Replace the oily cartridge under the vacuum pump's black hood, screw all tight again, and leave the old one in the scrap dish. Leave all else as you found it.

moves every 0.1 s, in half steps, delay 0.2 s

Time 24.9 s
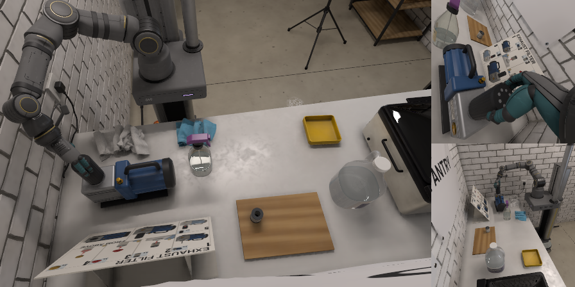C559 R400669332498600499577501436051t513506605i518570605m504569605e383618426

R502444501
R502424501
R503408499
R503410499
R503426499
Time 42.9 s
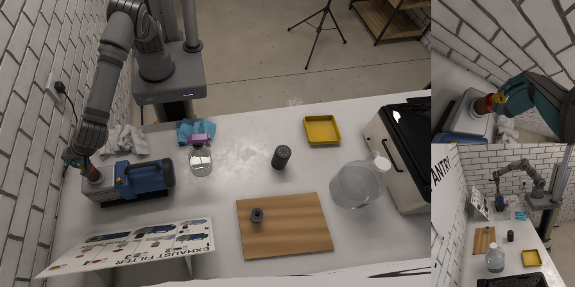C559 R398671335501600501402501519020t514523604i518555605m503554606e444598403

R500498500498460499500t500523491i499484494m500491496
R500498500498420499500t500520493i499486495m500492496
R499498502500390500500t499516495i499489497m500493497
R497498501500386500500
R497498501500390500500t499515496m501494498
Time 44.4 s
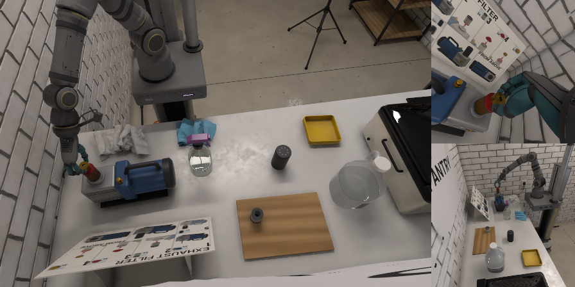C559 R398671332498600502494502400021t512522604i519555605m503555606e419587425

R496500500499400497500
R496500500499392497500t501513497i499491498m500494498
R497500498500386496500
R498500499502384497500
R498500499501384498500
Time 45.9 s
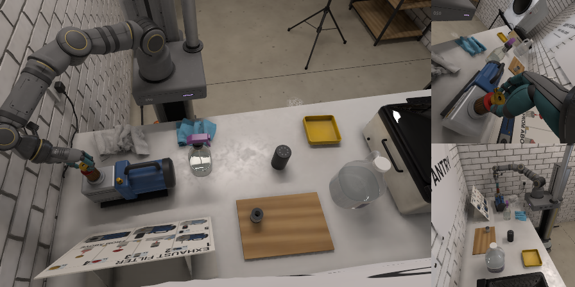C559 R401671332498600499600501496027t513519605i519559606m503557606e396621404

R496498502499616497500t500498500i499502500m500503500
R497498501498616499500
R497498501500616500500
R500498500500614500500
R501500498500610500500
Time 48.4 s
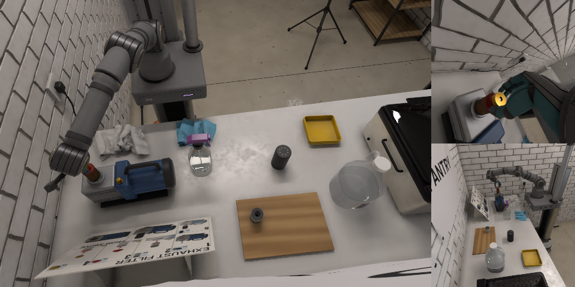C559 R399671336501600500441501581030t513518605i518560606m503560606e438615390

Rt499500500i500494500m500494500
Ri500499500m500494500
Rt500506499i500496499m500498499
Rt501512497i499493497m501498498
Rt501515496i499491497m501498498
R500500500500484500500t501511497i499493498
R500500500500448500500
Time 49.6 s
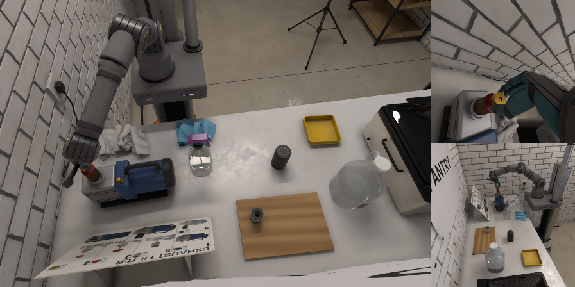C559 R398671336501600501412501548022t514521604i517556606m503555605e444604397

R500498500500382500500t500514496
R500498500498386499500i500490497
R498496499498392499500
R498496499499400497500
R498496499500410500500
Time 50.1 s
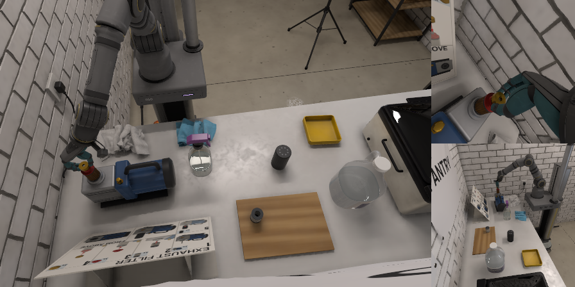C559 R397671334500600502409501458021t514522604i518556606m503555605e441589414

R498498499500418500500
R499498497498426499500
R498498499499430497500
R498498499499430497500
R498498499499428497500
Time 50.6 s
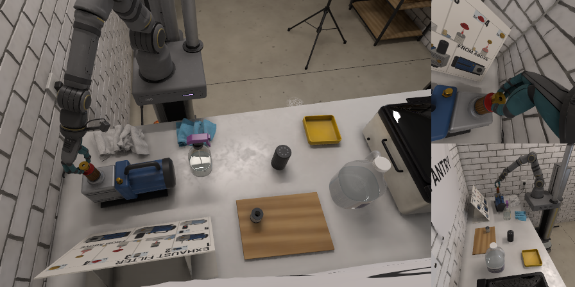C559 R398671333499600502458501409021t513522604i518556606m503555605e429586423

R500498500499426497500e409528517
R500498500499420497500
R498498499499410497500
R498498499500400496500
R498500499499390497500
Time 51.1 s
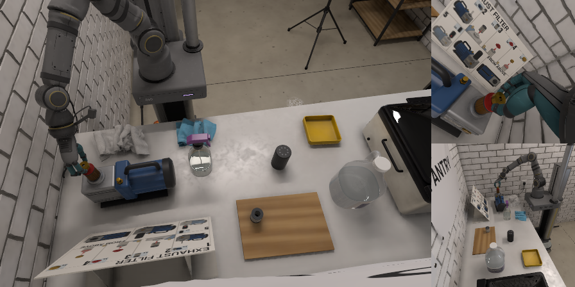C559 R398670332497600501515502401021t513522604i518556606m503555605e411590427

R498500499499386497500
R500500500500384500500
R500500500500384500500
R501500498500384500500
R500500500503400499500t500508498i499493498m500498499
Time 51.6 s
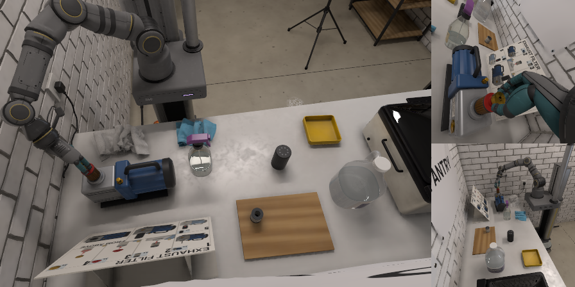C559 R400670332498600499584501446021t513522604i518556606m503555605e394607419

R500500500502438501500t500501500i500499500m500499500
R500500500502476501500t500499500i500501500m500501500
Rt500498500i500501500m500502500
R500500500500518500500t500498500i500502500m500503500
R500500500500558500500t500497500i500502500m500503500
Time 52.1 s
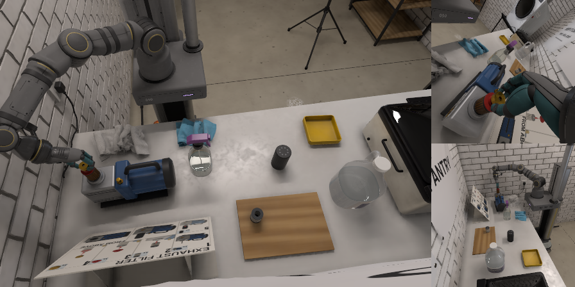C559 R401670333499600498600501507023t513521604i518558606m503555605e397622403

R499498502500598500500t500494500i500507500m500507500
R498498503500620500500
R499500502500626500500i500504499
R500500500500628500500
R500498500500626500500t499499500
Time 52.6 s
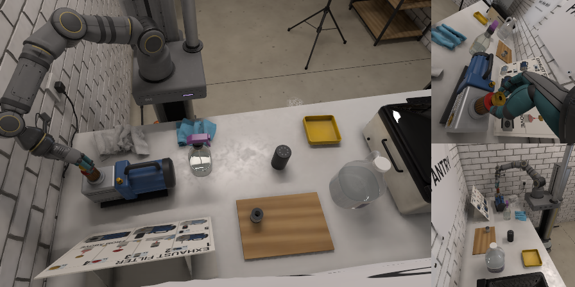C559 R400670332498600499591501459035t513516604i518564606m503562605e394610415

R500496500500624500500
R500498500500618500500
R501498498499608502500
R499496497499598502500
R499494497497590501500
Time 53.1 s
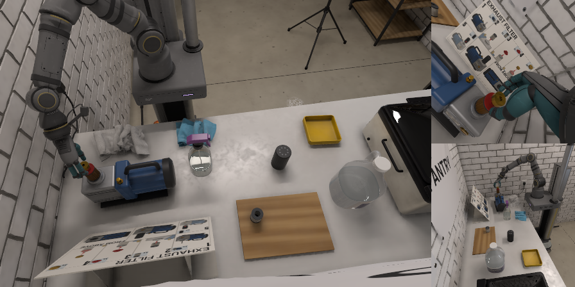C559 R398671332499600502518503402038t513514604i518565605m503564605e410591426

R499494497497586501500
R501496498499588502500
R501496498498594503500
R501496498500604504500
R501496498500614504500
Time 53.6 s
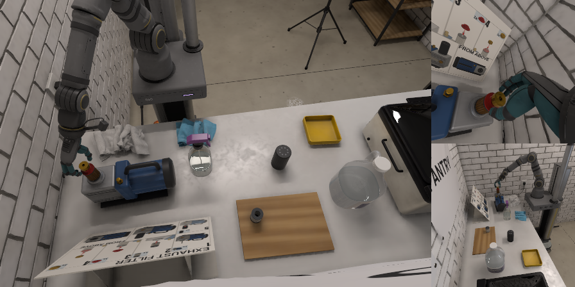C559 R397671333501600503448503414038t512514604i518565605m503564605e431586422

R501498498500622504500e544540436
R501500498500626504500
R501500498501628503500
R501500498502626501500
R501500498502626501500
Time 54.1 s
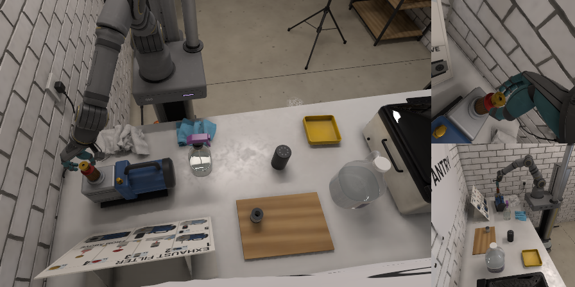C559 R397670335502600501401502486038t512514604i518565605m503564605e443592410

R501500498502626501500
R500502500502602501500t500505500i499496500m501495500
R500502500503560499500
R501500503501522498500t500505500i500496500
Rt500504500i500496500m500495500
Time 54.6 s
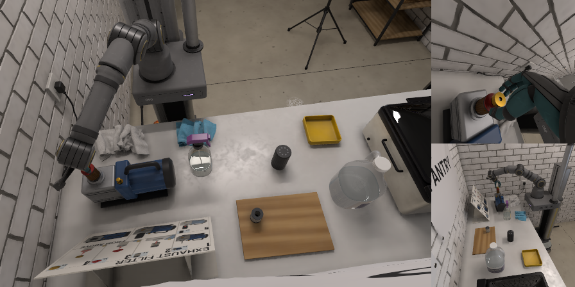C559 R399670335501600500432501573037t512514604i518564605m503563605e441612391

R500498500500498500500t500504500i500496500m500496500
Rt500504500m500496500
R498500499t500504500i500496500m500495500
Rt500501500i500499500m500499500
Rt501506498i500497499m500499499
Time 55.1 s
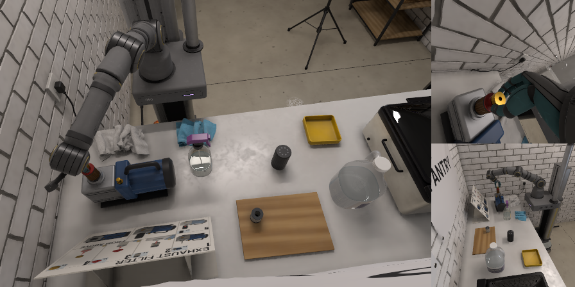C559 R399670336502600500439501579023t512521605i518558605m504556605e439615390

Rt501512496i500494498m500497498
R500500500500476500500t501514496i500493498
R500500500500432500500i500492499m500495499
R501498503500394500500i500492498
R501498503500376500500t501508499i500495499m500497499
R500500500500372500500
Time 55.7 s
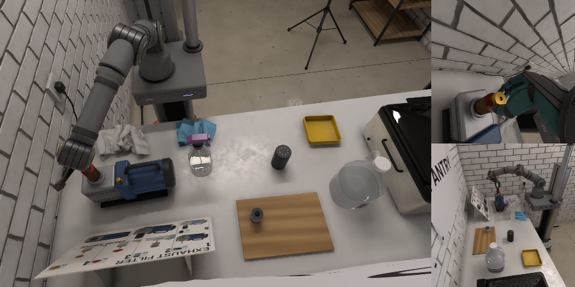C559 R399670336502600501421501562021t512523604i518557605m503555605e442611392

R498498499500370500500t500510498i499494499m500497499
R498498499498372499500t500512497i499493498
R497498501498376499500t500513497i499492498
R497498501498386499500t500514497i500491498m501495499
R496500500500396500500
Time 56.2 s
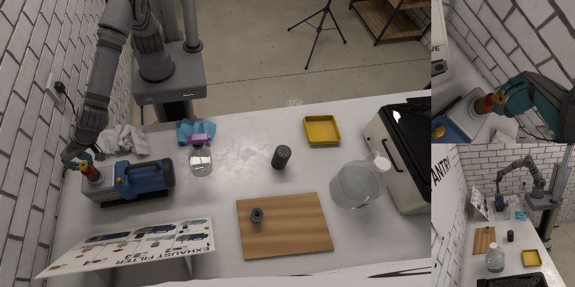C559 R397670334501600502406501467021t513522604i518557605m503555605e443591411

R497500498500408500500t500513496
R497500498500418500500
R498500496499424497500
R499500497499428497500
R499500497499428497500
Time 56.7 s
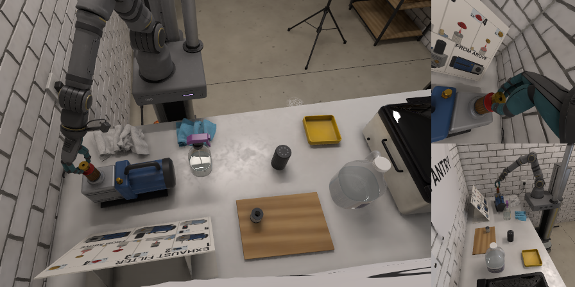C559 R398670333498600502456501410021t513523604i518557605m504555605e432586422

R499500497499426497500e409522517
R499500497500420496500
R497500498500412496500
R498500499500400496500
R498500499500388496500
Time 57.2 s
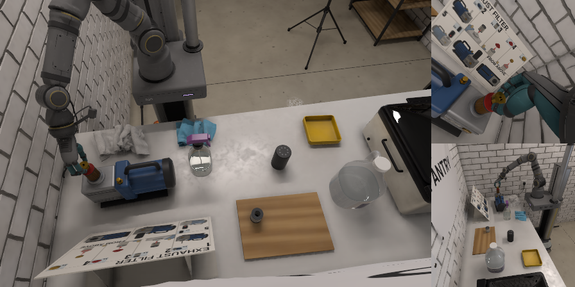C559 R398670332497600502514502401021t513523604i518557605m504555606e414589426

R498500499500378496500
R498500499500372496500
R498500499499370497500
R499500497501370498500
R500500500503396499500t499507499i499496499m500497499
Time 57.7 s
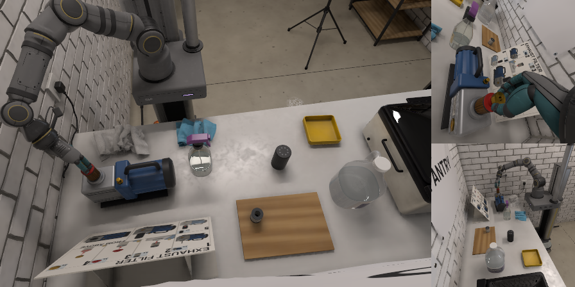C559 R400670332498600499587501451021t513523604i518557605m504555606e396605419

R500500500503440499500t499500500i500499500m500501500
Rt499499500i500501500
Rt499499500i500502500m500502500
R497500501503526499500t499498500i500502500m500503500
R499500502501568498500t499497500i500503500m500503500
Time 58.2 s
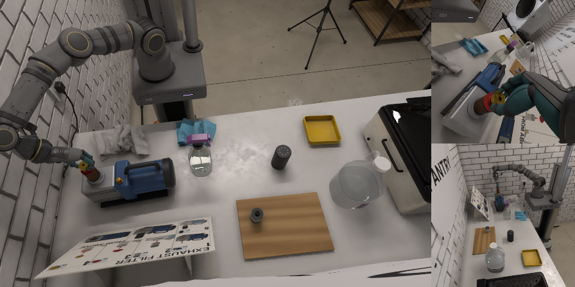C559 R401670333499600498600501507024t514521605i518558606m504556606e397621403

R498500503500604500500t499493500i500506500m500508500
R500498504500620500500t499494500
R499498502500626500500i500503500
R500498500499626497500t500499500
R500498500498626499500
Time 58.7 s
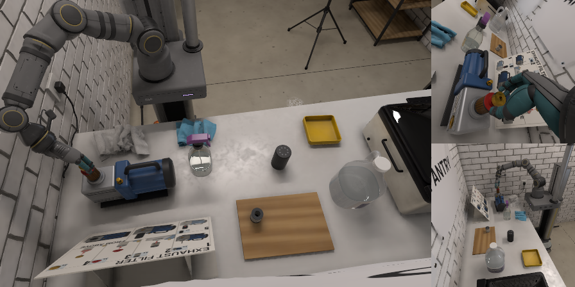C559 R400670332498600500585502447037t513515605i518564606m504564606e395609416

R498500499500624500500
R501498498500616500500i499500500
R499498497500608500500
R498496499499598502500
R499494497497590501500
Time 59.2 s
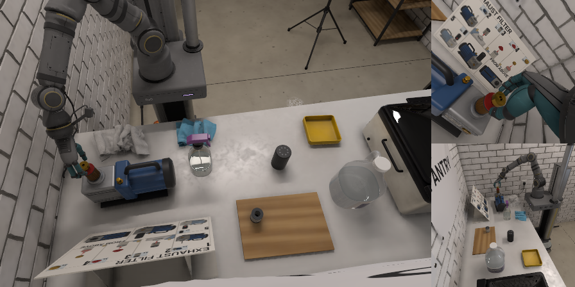C559 R398671332499600502506502400038t513514605i518565606m504565606e411590426

R501494498497586501500
R501496498499590502500
R501498498501596503500
R499498497500606504500
R498498499500616504500e552530447
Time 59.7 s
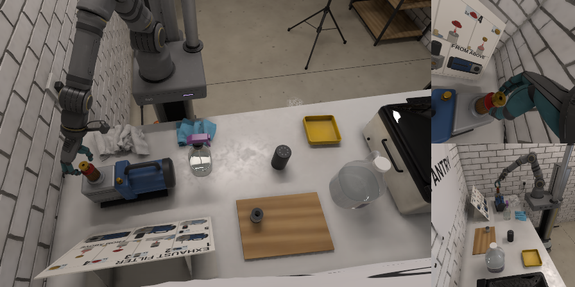C559 R397670334501600502439503421038t513514605i517565606m504565606e432586422

R498498499500622504500
R501498498501626503500
R504500498501626503500
R504500498502626501500
R501502498502626501500
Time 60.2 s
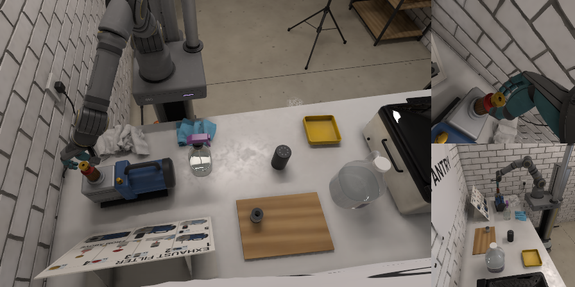C559 R397670335502600501400502500038t513514605i517565606m504565606e443593409

R498502499502624501500t500502500i500498500m500498500
R500502500503592499500t500505500i500495500m500494500
R502502501503550499500t500506500i500495500
Rt500505500i500494500m500494500
Rt500505500i500494500m500494500
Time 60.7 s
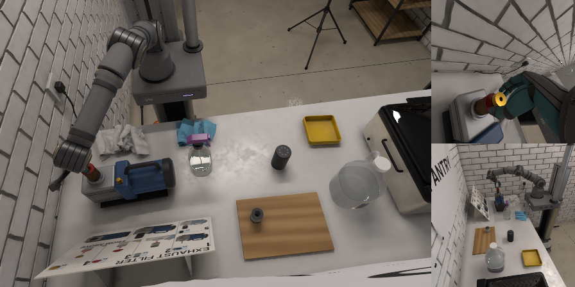C559 R399670336501600500436501577032t513517605i517562606m504561606e441613391

R497498501500498500500t500505500i500494500m500494500
Rt500500499i500499500m500494500
R500498500t500504499i500497499m500498499
Rt501510497i500494498m500498498
Rt501512497i500493498m500498498
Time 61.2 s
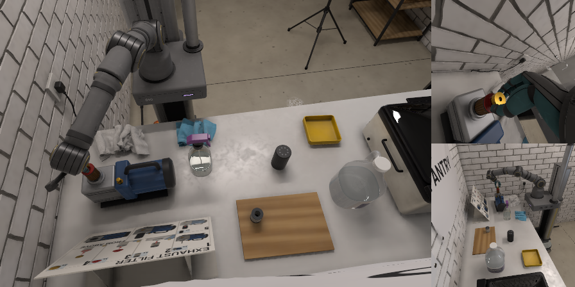C559 R399670336501600500439501579024t513520605i517557606m504555606e439615390

Ri500493498m500497498
R500498500500468500500t500510498
R500498500500424500500i500492498m500496499
R500498500500388500500t500510498
R500498500500374500500t501512497
R500498500500372500500t501513497i499491498
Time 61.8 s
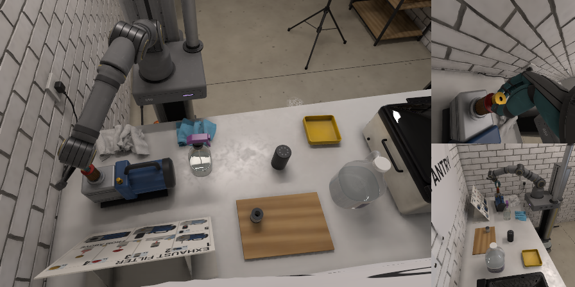C559 R398670336501600500419501559022t513522604i518556605m503555605e442610393

R500498500500372500500t501514496m500495498
R498498499500374500500
R498498499500378500500
R498496499498388499500
R498498499499400497500
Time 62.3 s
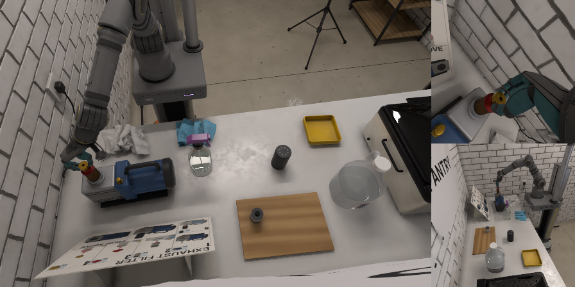C559 R397670334500600502407501463021t513522604i517556606m503554605e444591412

R498498499499412497500
R499498497500420500500
R499498497498424499500
R499498497498426499500
R498498499499426497500
